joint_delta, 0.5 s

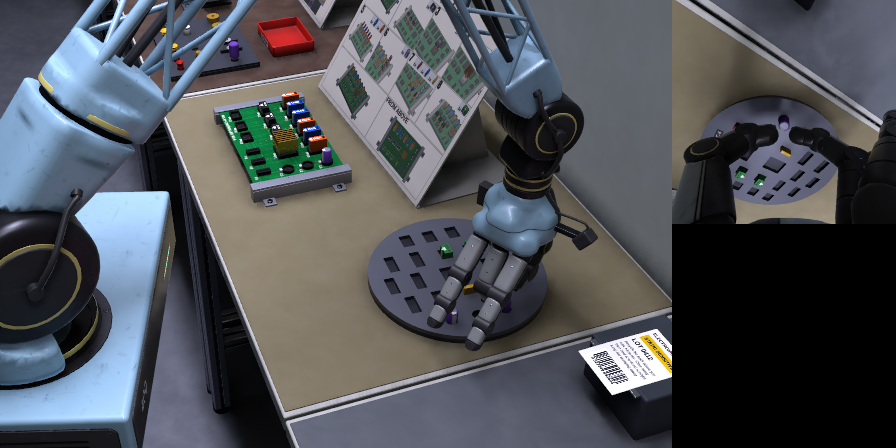R joints -32 42 -8 110 9 31 152, 611 266 47, -3 -2 -100, -69 -72 4, 12, tips 0 -19 158, 30 125 157, 0 16 160, -30 124 157. Torso joints 580. Camera 346 -684 919, 2 79 -62, 100 -3 0

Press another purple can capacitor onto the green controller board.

R499501499501500497500500t500500500i500500500m500500500r500500500
